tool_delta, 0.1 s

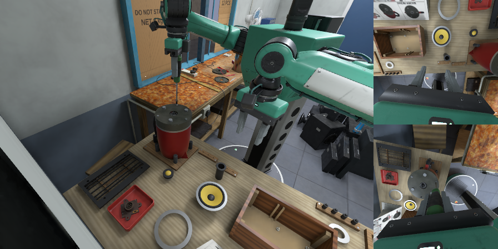R -31 234 633, -1 100 0, 28 0 96, 29. L 186 305 360, 0 100 0, -63 0 78, 50. Base. Camera 602, 2 61 79, 100 -4 0

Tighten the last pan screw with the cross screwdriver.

R499501505500499552471 L500500500 B500500500
